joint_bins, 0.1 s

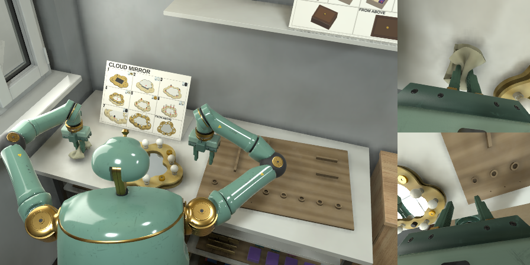R joints 130 62 -75 121 -123 145 32, 454 -275 142, 0 0 -100, -41 -91 0, 50. L joints 139 33 -122 78 -93 94 -7, 654 246 32, 0 0 -100, -25 -97 0, 14. Torso joints 103. Base. Camera -585 -162 1163, 76 -7 -65, -7 -100 2

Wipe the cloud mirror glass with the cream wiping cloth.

128 128 128 128 128 128 128 115 127 128 128 129 128 127 129 23 128 128 128 128
